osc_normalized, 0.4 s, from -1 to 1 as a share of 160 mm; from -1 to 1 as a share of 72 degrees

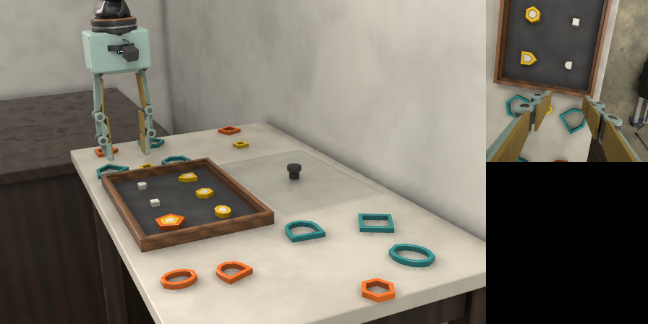R 893 100 79, 0 -1 -100, -100 -2 0, 65. Camera 647 -1132 459, 36 87 -33, 92 -39 -3

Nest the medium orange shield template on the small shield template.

[-0.024, 0.693, -0.017, -0.001, 0.003, 0.012, 0.26]
